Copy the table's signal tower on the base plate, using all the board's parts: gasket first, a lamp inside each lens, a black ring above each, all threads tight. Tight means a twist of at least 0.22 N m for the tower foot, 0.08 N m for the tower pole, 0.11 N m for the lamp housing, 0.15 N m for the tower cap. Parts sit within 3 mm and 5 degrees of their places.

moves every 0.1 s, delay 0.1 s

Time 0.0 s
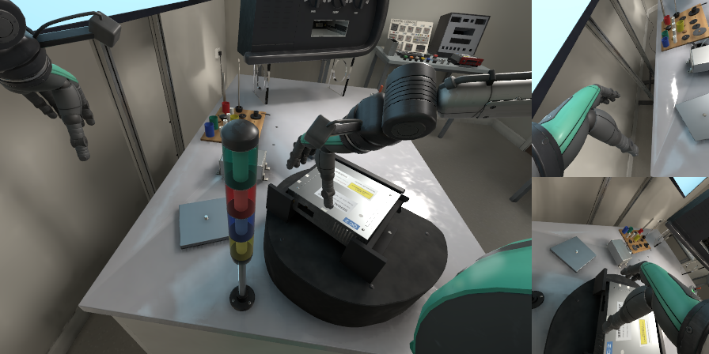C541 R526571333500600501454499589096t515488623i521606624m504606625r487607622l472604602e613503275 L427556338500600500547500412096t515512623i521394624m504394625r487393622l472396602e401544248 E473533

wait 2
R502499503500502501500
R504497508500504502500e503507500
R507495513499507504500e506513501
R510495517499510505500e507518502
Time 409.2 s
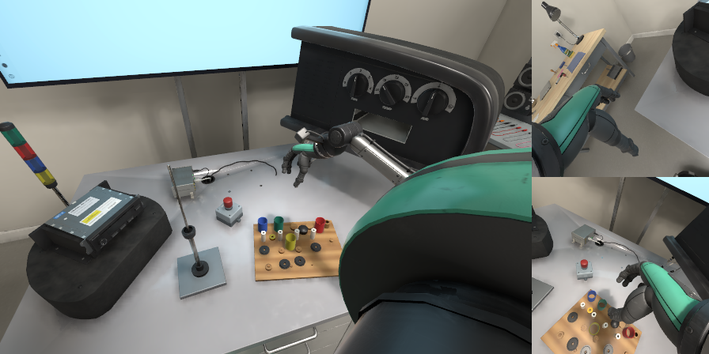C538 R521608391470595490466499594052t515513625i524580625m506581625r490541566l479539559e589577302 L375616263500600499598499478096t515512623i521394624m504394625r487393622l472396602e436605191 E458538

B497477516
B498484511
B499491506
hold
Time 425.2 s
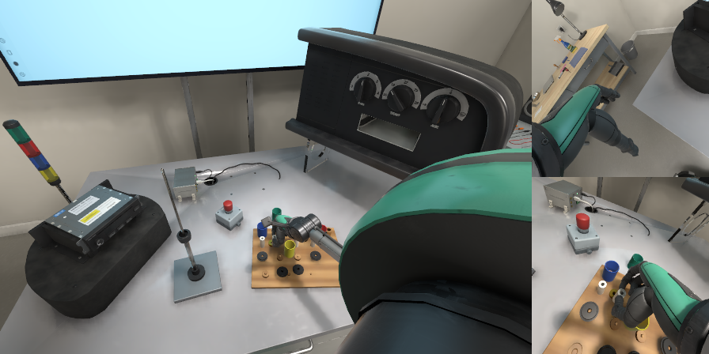C538 R504666375470595496488500599005t518532606i519560608m506544565r490542558l478541552e570600285 L375616263501600499598499478096t515512623i521394624m504394625r487393622l472396602e436605191 E458538

R446502501500471501500
R450502512500474501500
R460501515500482500500
R472501512500491500500
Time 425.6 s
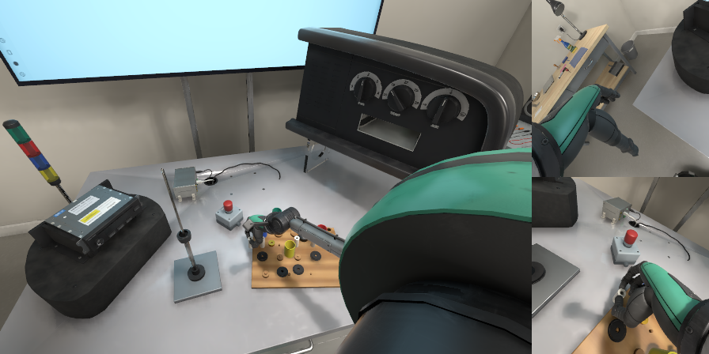C538 R484667377473595486455500589004t518532606i519560608m506544564r490542557l478541552e562596301 L375616263501600499598499478096t515512623i521394624m504394625r487393622l472396602e437605191 E458538

R485501505
hold
hold
hold
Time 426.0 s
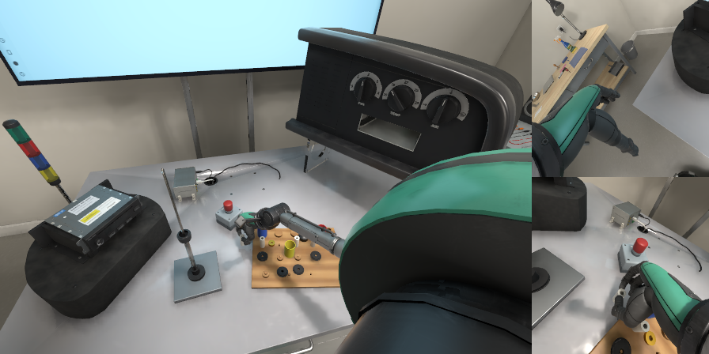C538 R480667379473595485452500588004t518532606i519560608m506544564r490542557l478541552e559596304 L375616263501600499598499478096t515512623i521394624m504394625r487393622l472396602e436605191 E458538

hold
hold
hold
R499506500502500500500
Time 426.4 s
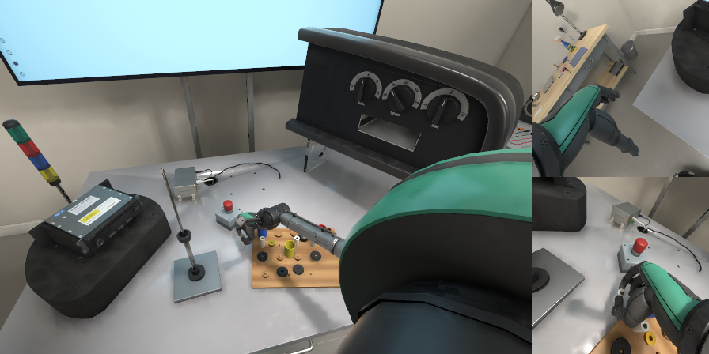C538 R481667378473595485453500588004t518532606i519560608m506544564r490542557l478541552e559596303 L375616263501600499598499478096t515512623i521394624m504394625r487393622l472396602e437605191 E458538

R498513500503500500500
R498514499
R500510500501500500500
hold
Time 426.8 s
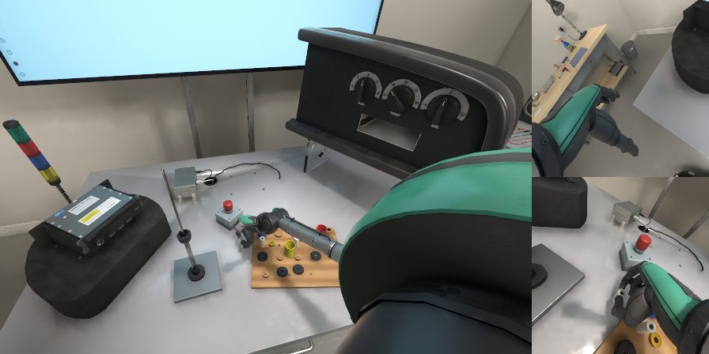C538 R480672379473595488452498588004t518532606i519560608m506544564r490542557l478541552e556597303 L375616263501600499598499478096t515512623i521394624m504394625r487393622l472396602e437605191 E458538

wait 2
Rt500501499i500498499
Rt500499500i500499500
Ri500501500
Rt500498500i500502500
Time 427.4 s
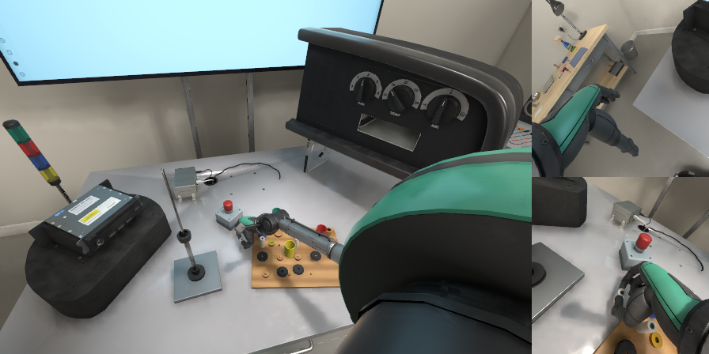C538 R480672379473595488453498588005t518532606i519560608m506544564r490542557l478541552e556597303 L375616263501600499598499478096t515512623i521394624m504394625r487393622l472396602e436605191 E458538

Rt500497500i500503500
Rt500497500i500503500
Rt499492501i499508500m500499504r500500502l500499502
Ri498509499m500500506r500500504
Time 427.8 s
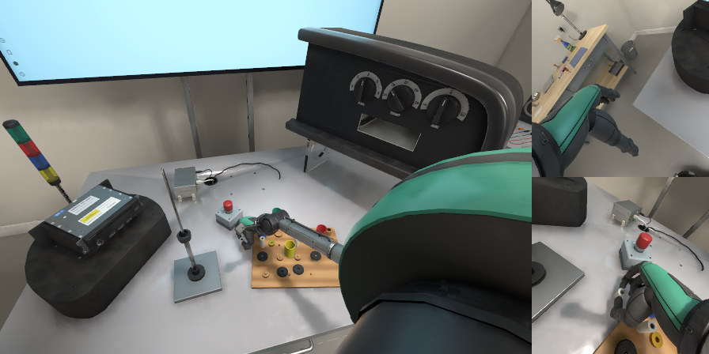C538 R480672379473595488453498588010t518529606i519563608m506544564r490542557l478541552e556597303 L375616263501600499598499478096t515512623i521394624m504394625r487393622l472396602e436605191 E458538

Rt499495500m500500506r500499503l501497503
Rm500500505r500500502l501498503
Rm500500504r500500502l501499503
Rr500500502
